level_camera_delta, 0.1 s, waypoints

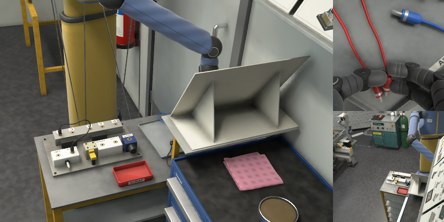R 223 1111 1546, 1 100 8, -92 -3 40, 1, tips 0 -14 157, 15 7 158, -15 12 159. Base. Camera 1116, 4 57 82, 100 -6 0

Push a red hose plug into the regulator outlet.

R499500500499498500499t500509495i500495498m500490496 B500500500
